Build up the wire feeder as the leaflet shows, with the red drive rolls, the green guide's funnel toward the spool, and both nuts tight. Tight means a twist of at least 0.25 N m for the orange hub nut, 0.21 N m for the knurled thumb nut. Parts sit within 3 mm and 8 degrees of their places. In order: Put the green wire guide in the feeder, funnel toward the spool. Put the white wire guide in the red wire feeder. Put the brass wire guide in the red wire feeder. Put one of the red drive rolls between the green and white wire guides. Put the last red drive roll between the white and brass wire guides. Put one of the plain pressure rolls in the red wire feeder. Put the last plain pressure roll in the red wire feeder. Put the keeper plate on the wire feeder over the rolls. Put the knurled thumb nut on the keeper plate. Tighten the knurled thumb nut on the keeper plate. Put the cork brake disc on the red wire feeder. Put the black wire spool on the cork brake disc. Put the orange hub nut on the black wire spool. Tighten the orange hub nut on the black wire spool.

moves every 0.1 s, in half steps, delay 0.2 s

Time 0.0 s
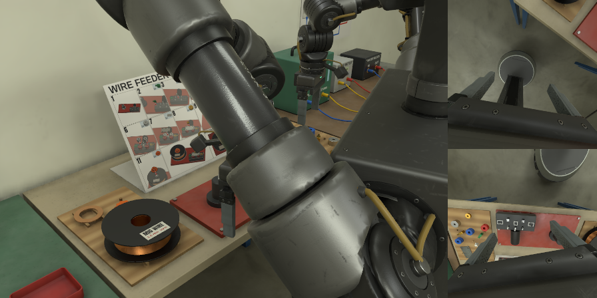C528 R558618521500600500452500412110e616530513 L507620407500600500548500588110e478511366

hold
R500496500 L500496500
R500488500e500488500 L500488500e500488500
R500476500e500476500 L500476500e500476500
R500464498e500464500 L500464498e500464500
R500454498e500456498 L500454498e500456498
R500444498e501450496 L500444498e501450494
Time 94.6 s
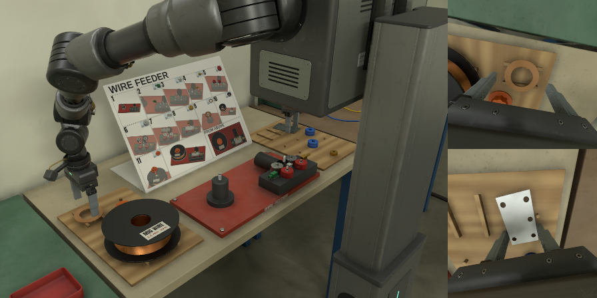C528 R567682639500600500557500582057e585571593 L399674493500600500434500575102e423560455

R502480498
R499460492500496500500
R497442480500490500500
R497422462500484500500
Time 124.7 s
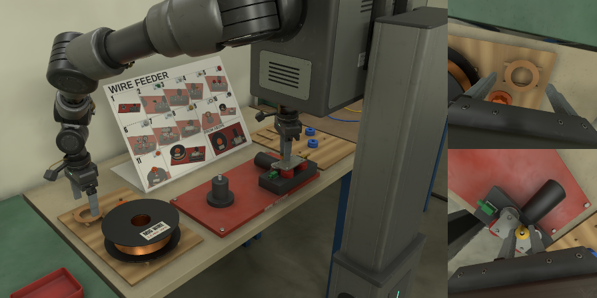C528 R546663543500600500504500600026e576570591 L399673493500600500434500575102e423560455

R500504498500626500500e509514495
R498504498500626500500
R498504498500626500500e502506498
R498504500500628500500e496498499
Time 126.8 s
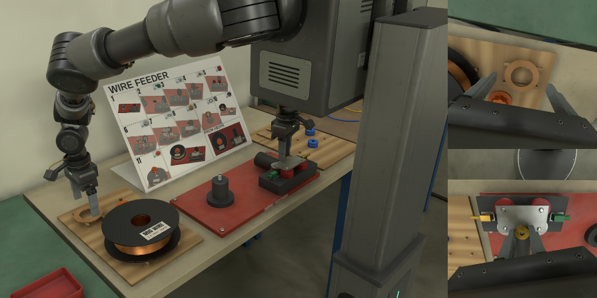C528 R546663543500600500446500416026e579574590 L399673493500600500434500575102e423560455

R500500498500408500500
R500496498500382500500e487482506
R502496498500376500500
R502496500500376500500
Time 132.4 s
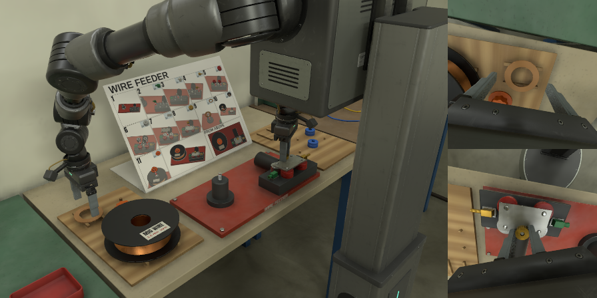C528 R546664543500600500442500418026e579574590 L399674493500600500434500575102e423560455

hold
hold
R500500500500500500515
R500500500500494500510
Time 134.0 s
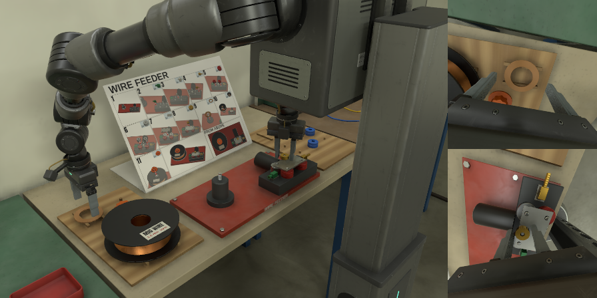C528 R546664543500600500600500499036e573568592 L399674493500600500434500575102e423560455

R498498500500376500500
R500500500500376500500
R500502500500374500500e480482499
R500500500500376500500
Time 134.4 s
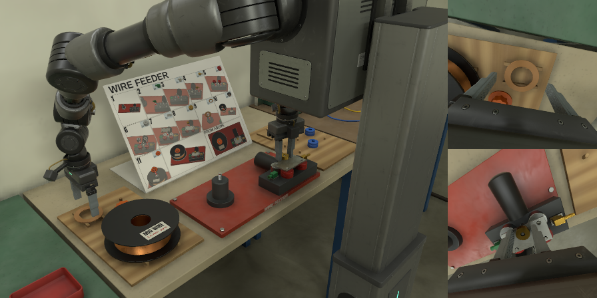C528 R546664543500600500564500577036e570564592 L399674493500600500434500575102e423560455

R500498500500376500500e498498500
R502500500500376500500
R502500500500374500500
R500500500500374500500e502500502
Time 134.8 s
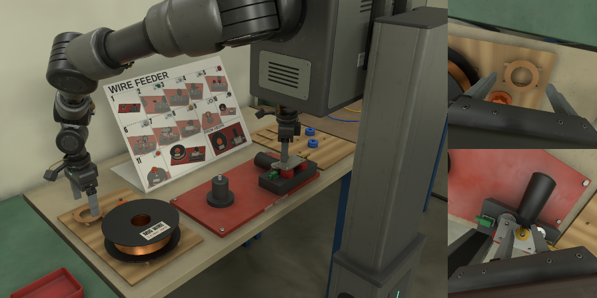C528 R546664543500600500492500600036e568563592 L399674493500600500434500575102e423560455

R500500498500376500500
R500500500500376500500
R500500500500376500500e502500500
R500500500500376500500
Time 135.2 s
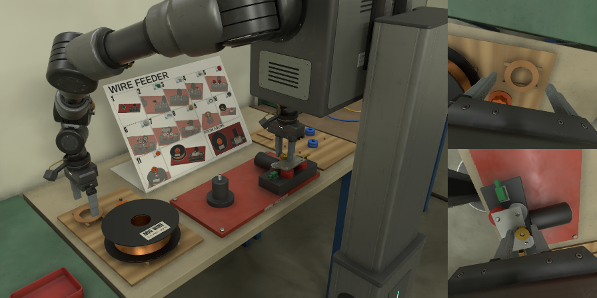C528 R546664543500600500418500557036e567562592 L399673493500600500434500575102e423560455

R502500500500376500500
R500500500500382500464
R500500500500424500500
R500500500500476500500
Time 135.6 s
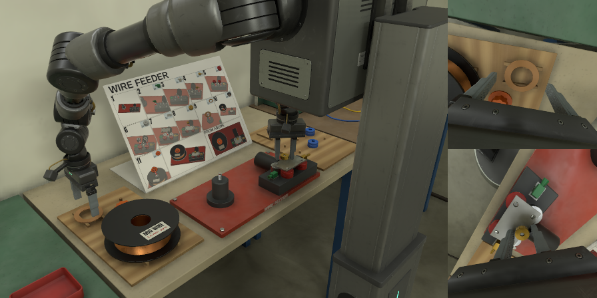C528 R546664543500600500406500466035e566561592 L399674493500600500434500575102e423560456

R502500500500544500500
R500500498500594500500
R500500498500620500500
R500500500498624500500
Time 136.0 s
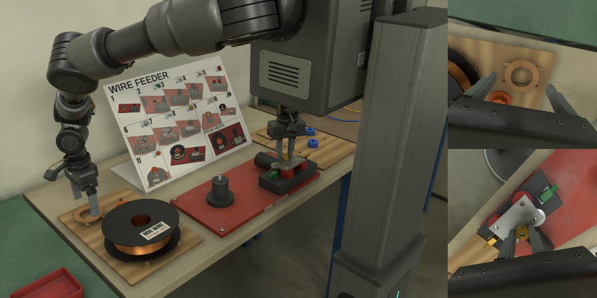C528 R546664543500600501400500502026e567562592 L399674493500600500434500575102e423560456

R500500500498626500500
R500500500500624500500
R500500500502624500500
R500500500500626500500e512514498
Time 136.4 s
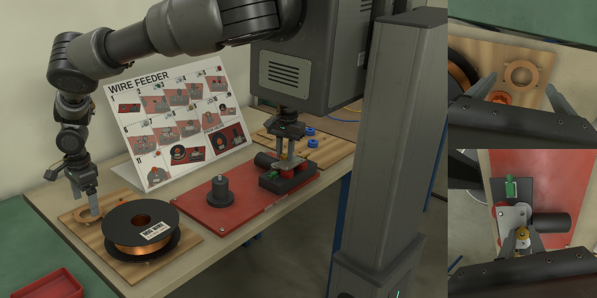C528 R546664543500600500430500572026e571566592 L399673493500600500434500575102e423560455

R500500500500626500500
R500500500500626500500
R500500500500626500500
R500500500500624500500
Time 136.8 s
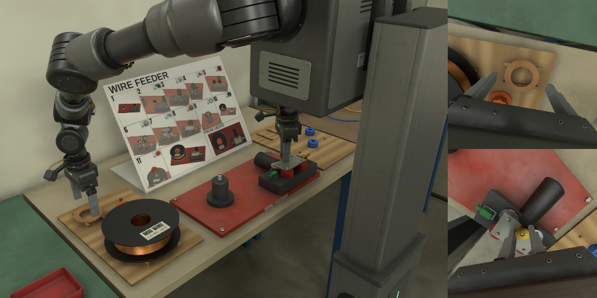C528 R546664543500600500513500599026e574569592 L399674493500600500434500575102e423560455

R500500500500624500500e510510497
R500500500500624500500
R500500500500624500500
R500500500500624500500
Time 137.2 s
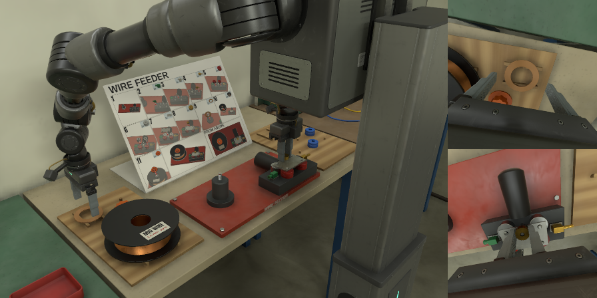C528 R546664543500600500585500553026e577572591 L399673493500600500434500575102e423560455

R500500500500624500500e505508495
R500500500500624500500e492494499
R500500500500624500500
R500500500500624500500e502504498
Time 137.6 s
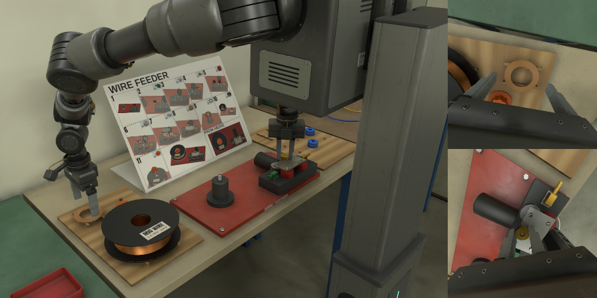C528 R546664543500600500595500468026e578573590 L399673493500600500434500575102e423560455

R500500500500624500500e498500500
R500500500500624500500e492494501
R500500500500624500500
R500500500500626500500
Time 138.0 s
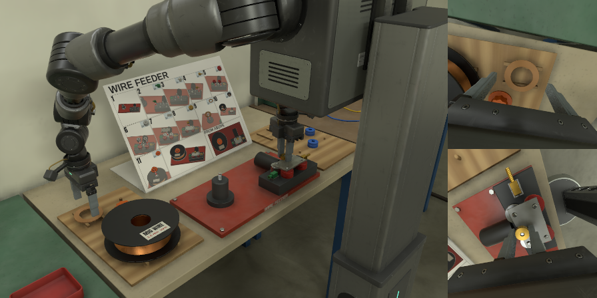C528 R546664543500600500525500403026e578573590 L399674493500600500434500575102e423560455

R500500500500626500500e510510497
R500500500500618500500
R500500500500576500500
R500500500500530500500
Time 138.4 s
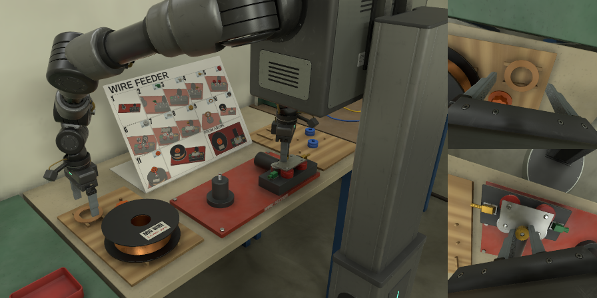C528 R546664543500600500445500416026e580575590 L399673493500600500434500575102e423560455

R500500500500506500500
hold
hold
R500500500500500500514
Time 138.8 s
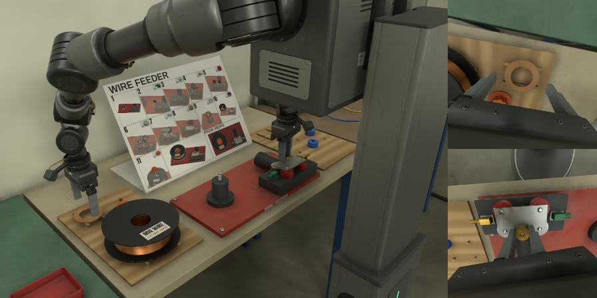C528 R546664543500600500440500420026e580576589 L399674493500600500434500575102e423560455

R500500500500494500510
R500500500500452500500
R500500500500406500500
R500500500500382500500e487484506
R500498498500376500500
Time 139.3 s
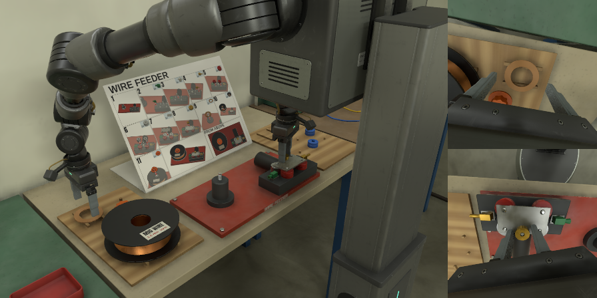C528 R546664543500600500468500405036e580575590 L399674493500600500434500575102e423560455

R500498498500376500500
R500498500500376500500
R502500500500376500500e487484506
R502500500500374500500
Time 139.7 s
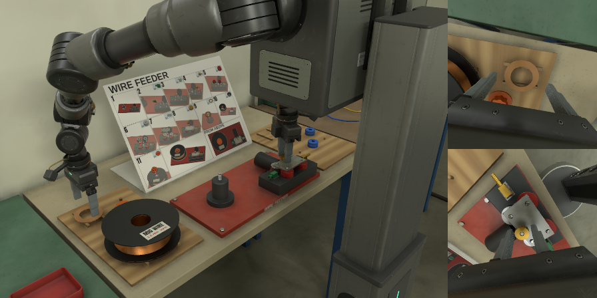C528 R546664543500600500562500421036e577572591 L399674493500600500434500575102e423560455

R500500500500374500500
R500500500500376500500
R498500500500376500500e482482502
R500500500500374500500
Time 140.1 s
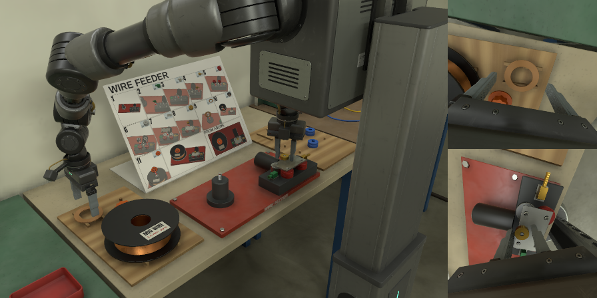C528 R546664543500600500599500487036e574569591 L399674493500600500434500575102e423560455

R500500500500374500500
R500500500500376500500
R502500500500376500500e482482500
R500500500500376500500
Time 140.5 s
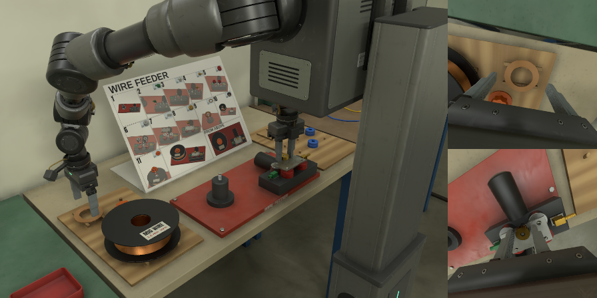C528 R546664543500600500564500577036e571566592 L399674493500600500434500575102e423560455

R500500500500376500500
R500500500500376500500
R500498500500376500500e498496502
R500500500500376500500
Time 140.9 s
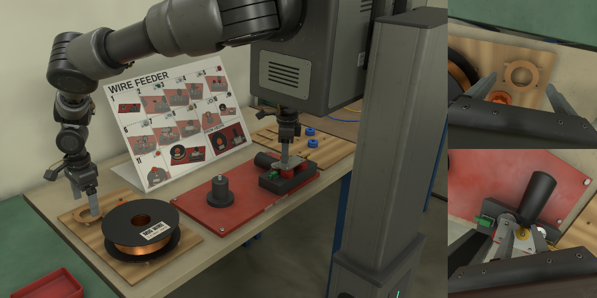C528 R546664543500600500493500600036e568563592 L399674493500600500434500575102e423560455

R500500500500374500500
R500500500500376500500e506504501
R500500500500376500500
R502500500500376500500
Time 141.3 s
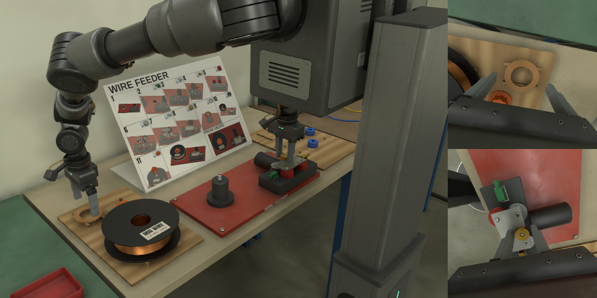C528 R546664543500600500412500548036e567563592 L399674493500600500434500575102e423560455

R500500500500376500500
R500500500500382498464
R498500500500424500500
R500498500500476500500
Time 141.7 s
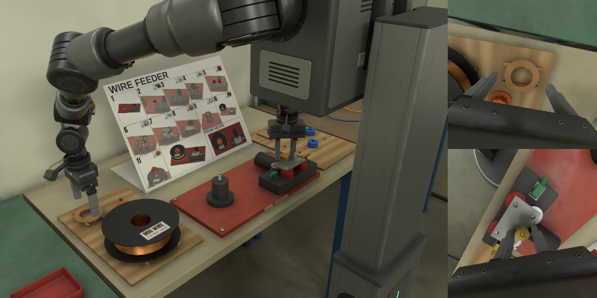C528 R546664543500600500403500475036e565561592 L399673493500600500434500575102e423560455

R502500500500542500500
R500498498500594500500
R500498498500620500500e514512502
R500498498500626500500
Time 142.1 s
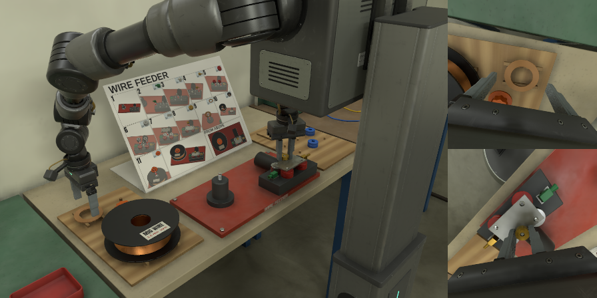C528 R546664543500600500400500493026e566562592 L399674493500600500434500575102e423560455

R498498498500626500500
R498498498500624500500
R498498500500624502500
R498498500500624502500e516512500
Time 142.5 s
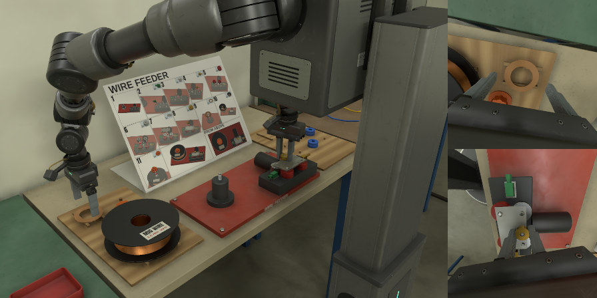C528 R546664543501600500440500580026e570565592 L399673493500600500434500575102e423560455

R500498500500626502500
R500498500500626500500
R498498498500626500500
R498498498500626500500
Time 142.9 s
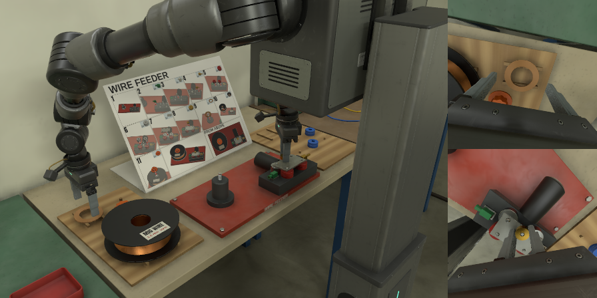C528 R546664543500600500524500597026e574568592 L399674493500600500434500575102e423560455

R498498498500624500500e510510497
R500500500500626500500
R500500500500626500500
R500500498500624500500
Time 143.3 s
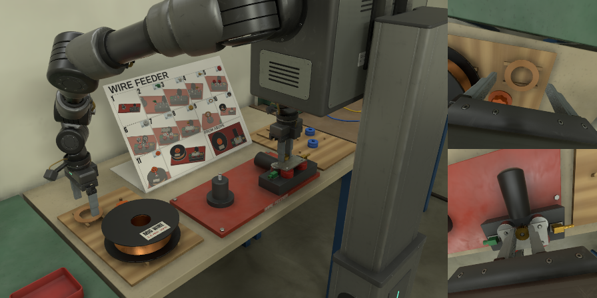C528 R546664543500600500585500552026e576571591 L399673493500600500434500575102e423560456

R500500498500624500500e505512495
R500498500500624500500
R500500500500624500500e494496501
R500500500500624500500
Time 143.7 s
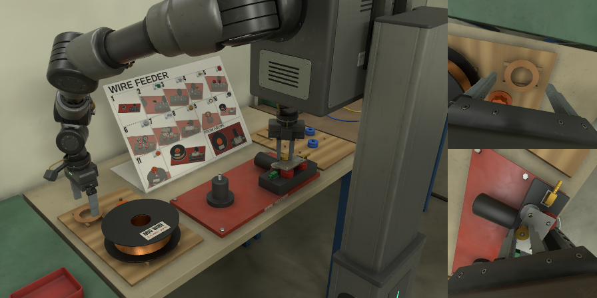C528 R546664543500600500590500457026e579574590 L399674493500600500434500575102e423560455

R502500500500626500500e500502498
R502500500500624500500e502504498
R502498500500624500500e492492501
R502498500500624500500
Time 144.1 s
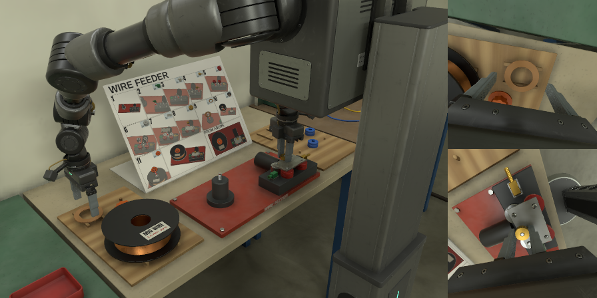C528 R546664543500600500524500403026e579574590 L399674493500600500434500575102e423560455

R500498500500624500500
R500498500500618500500e508510497
R500498500500576500500
R500498498500530500500
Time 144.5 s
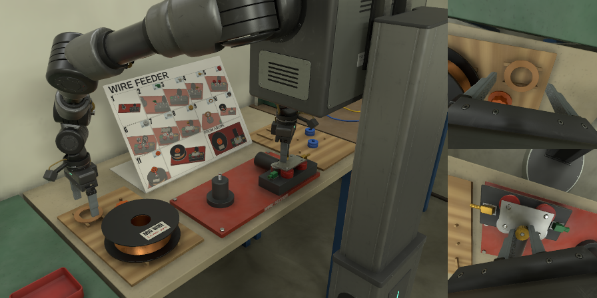C528 R546665543500600500444500417026e579575590 L399674493500600500434500575102e423560455

hold
hold
R500498498500502500514
R500498498500494500510
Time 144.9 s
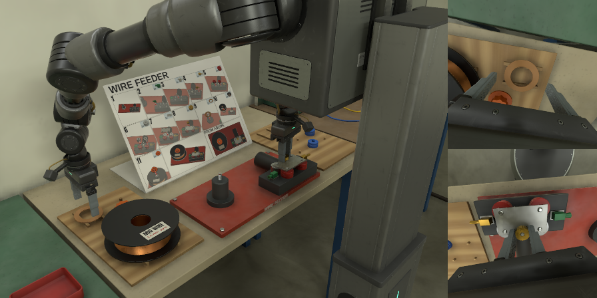C528 R546665543500600500439500421026e580575590 L399674493500600500434500575102e423560455

R500498500500454500500
R502500500500408500500
R502500500500384500500e488486504
R500500500500378500500
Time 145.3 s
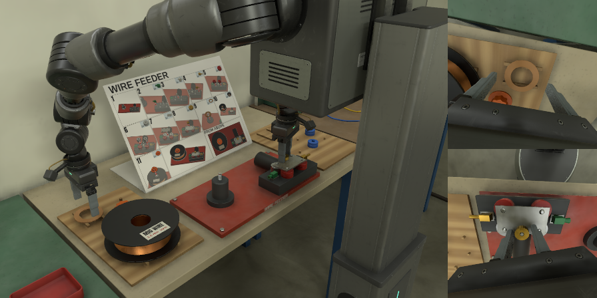C528 R546664543500600500477500403036e579575590 L399674493500600500434500575102e423560455

R500500500500380500500
R500500500500380500500e484484504
R500500500500378500500
R500500502500376500500
